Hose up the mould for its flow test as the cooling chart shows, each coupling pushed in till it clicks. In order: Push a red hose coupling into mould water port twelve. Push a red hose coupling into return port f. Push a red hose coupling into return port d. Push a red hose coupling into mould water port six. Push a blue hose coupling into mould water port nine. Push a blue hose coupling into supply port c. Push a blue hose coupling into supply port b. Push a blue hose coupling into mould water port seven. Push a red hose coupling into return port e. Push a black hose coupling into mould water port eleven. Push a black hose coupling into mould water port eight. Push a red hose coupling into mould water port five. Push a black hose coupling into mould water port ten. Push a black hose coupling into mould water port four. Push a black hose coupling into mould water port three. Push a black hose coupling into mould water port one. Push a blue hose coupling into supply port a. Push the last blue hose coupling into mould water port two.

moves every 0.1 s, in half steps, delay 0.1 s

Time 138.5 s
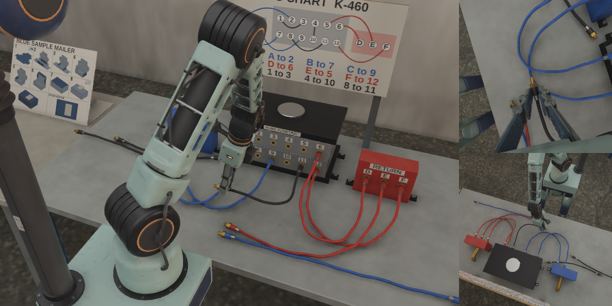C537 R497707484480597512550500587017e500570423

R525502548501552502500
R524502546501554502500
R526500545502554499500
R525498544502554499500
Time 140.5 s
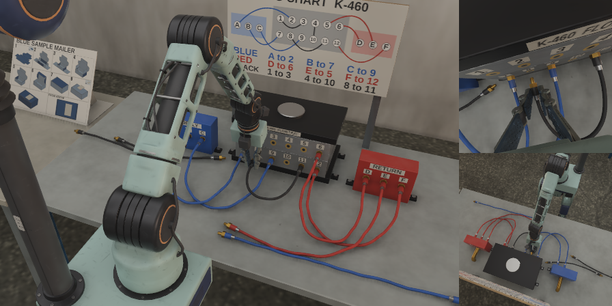C537 R516718522510596526593500463017e482584453

R505500511
R510502520
R511502521
R509500518
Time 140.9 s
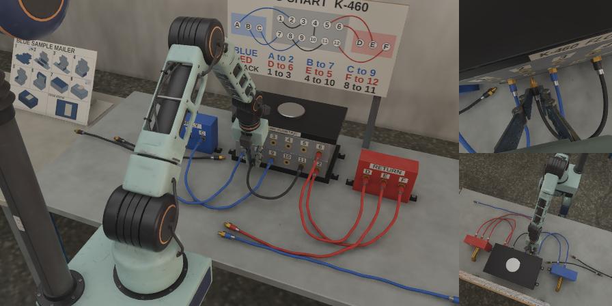C537 R518718525510596526593500463017e482587454

R504498512
hold
hold
R507498514
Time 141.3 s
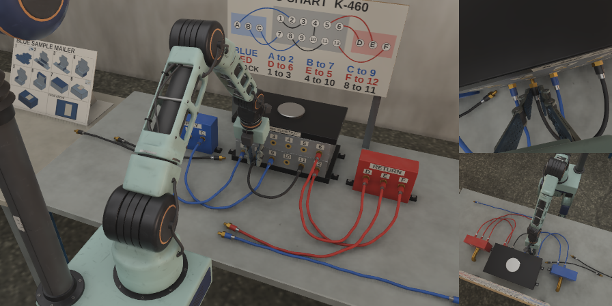C537 R518718526510596526593500463017e482587455

R511498526
R514498531
R513498534
R513496534
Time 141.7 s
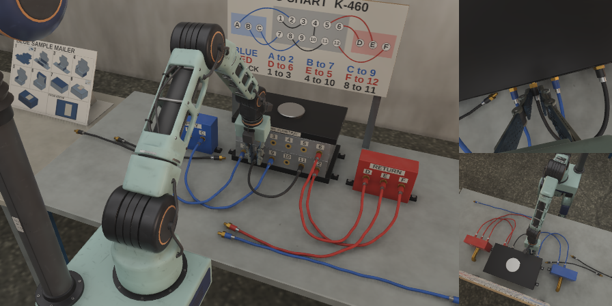C537 R519718529509597524593500463018e483590457

hold
R506494512
R502494504
R501492497
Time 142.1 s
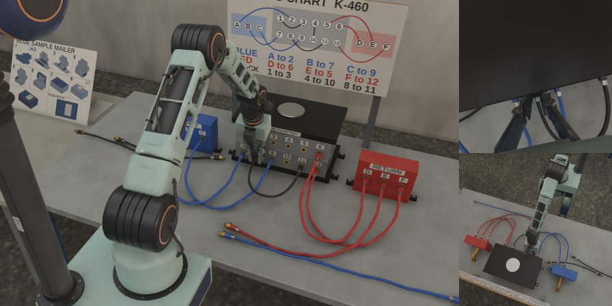C537 R519718530510596525593500463017e483590457

R499492494
R498492492
hold
hold
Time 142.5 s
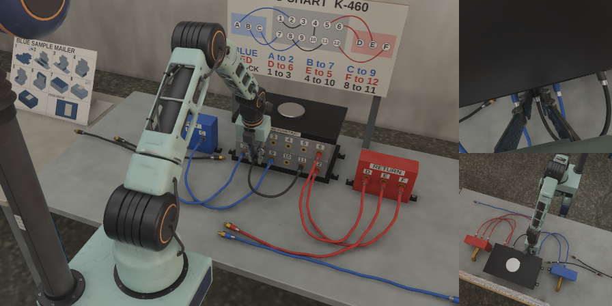C537 R519718530510596526593500463017e483589456

R499492494500500500514
hold
R499494494
hold
R498490496
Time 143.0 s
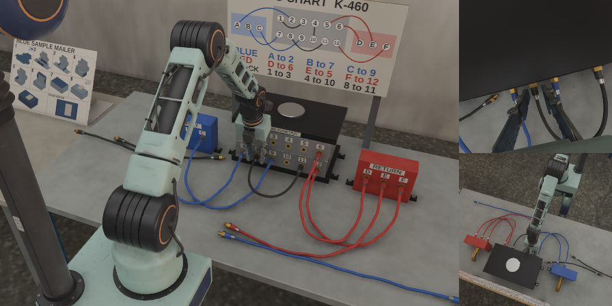C537 R519717529510596526593500463032e483588455

R496464488
R491440473500494500500e483456466
R483426457500484500500e486440446
R478440439498470501500
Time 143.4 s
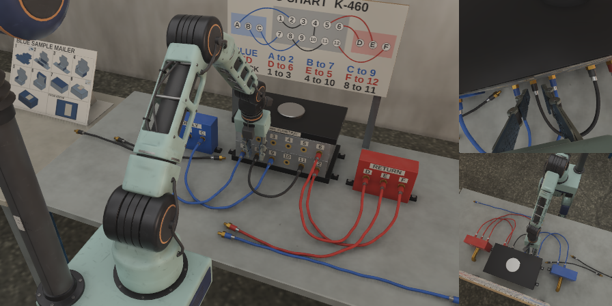C537 R518708525510596527594500466032e480579448

R478472426498456501500
R480496418498446501500
R481502420498442501500
R481502420498440501500
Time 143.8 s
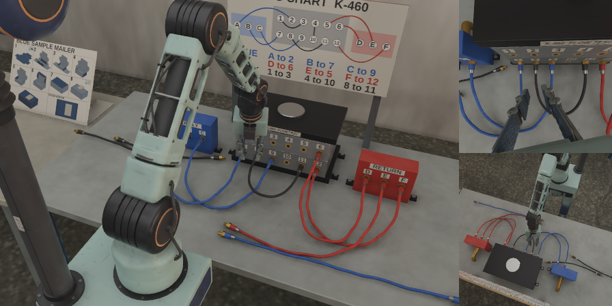C537 R513702509501596528600499500032e488570434

R479504421498442501500
R478504422499444503500
R478502422499442503500
R482502421498442501500
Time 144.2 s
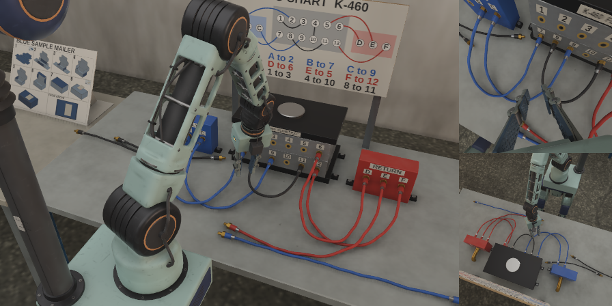C537 R509703491489596526591500542032e496567421

R482504421498444501500
R479518414498446501500
R477536411500452500500
R478542422500464500500
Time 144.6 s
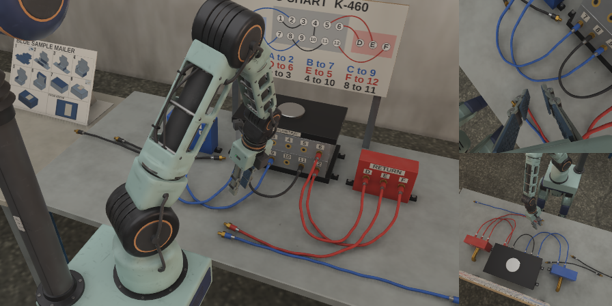C537 R504705473480596519566499575032e501566413

R481536440498476501500
R485524463498486501500
R494510485
hold
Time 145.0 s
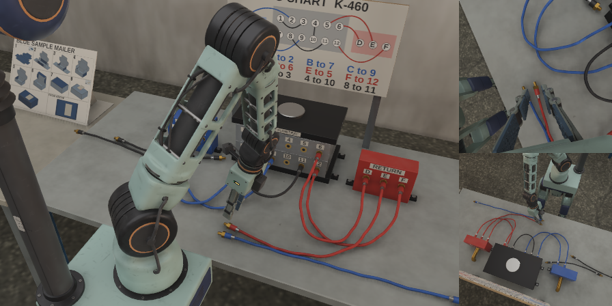C537 R501712462477596515553499585032e504568411

hold
hold
hold
R505518502
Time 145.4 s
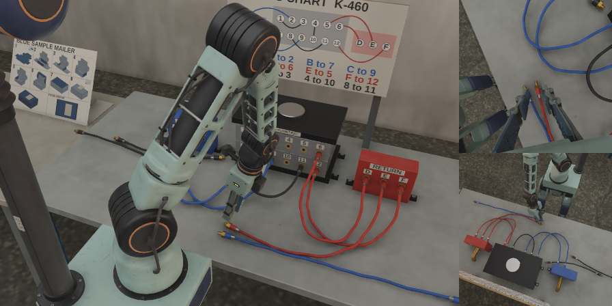C537 R501712462477596515553500585032e504568411

R513538503500502500500
R517554503
R519560502501502502500
R513552500
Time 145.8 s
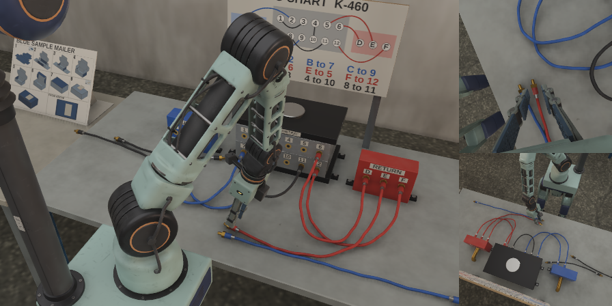C537 R504723462476596515554500584032e513576416

R506536499
R500518500
hold
R498504501500500500490
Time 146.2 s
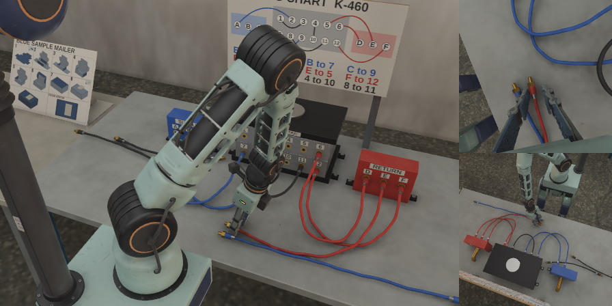C537 R505727462476596515554500584031e516579417

R498504501500500500490
R498504501500500500490
R498504501500500500473
hold
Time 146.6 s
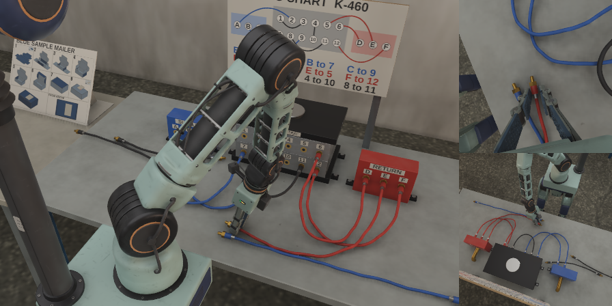C537 R505727462476596516554500584019e516579417

hold
hold
hold
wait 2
R496480497
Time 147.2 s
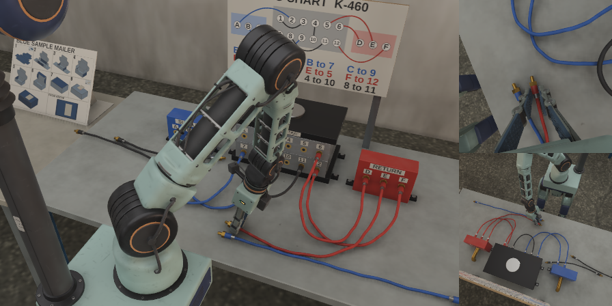C537 R505727462476596516554500584018e516579417

R495452496
R498418496
R504400500500502500500
R514400511498512501500e428442461
